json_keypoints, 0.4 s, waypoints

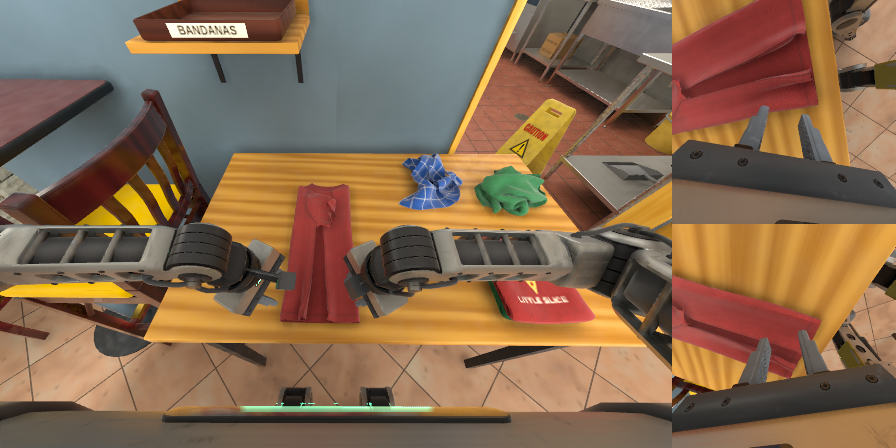R 289 -40 78, 17 23 -96, -86 -45 -26, 37. L 291 118 76, 16 -23 -96, -86 45 -25, 40. Base. Head 0 52. Camera 115 0 516, 62 0 -79, 0 -100 0
{"right": {"points": [268.7, -67.4, 192.7, 313.3, -26.8, 85.1, 264.2, -52.4, 70.4]}, "left": {"points": [272.3, 146.1, 191.1, 265.6, 131.9, 68.4, 317.2, 104.5, 83.6]}, "base": [0.0, 0.0, 0.000], "head": [0.002, 0.906]}

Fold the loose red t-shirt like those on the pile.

{"right": {"points": [252.8, -65.9, 182.4, 297.1, -24.7, 74.0, 236.2, -37.4, 62.8]}, "left": {"points": [253.8, 145.3, 181.3, 238.5, 117.4, 61.7, 296.6, 104.8, 72.5]}}
